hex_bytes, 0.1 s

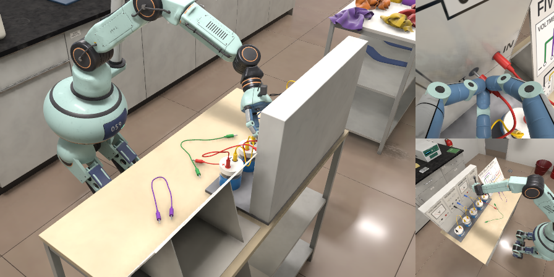R 180 762 995, 19 59 -78, -91 40 9, 3, tips 0 -7 143, 10 4 144, -10 4 145. Base. Camera 984, 1 61 79, 100 -2 0

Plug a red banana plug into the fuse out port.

800800800800800800FFF800800800800800800800800800800800800
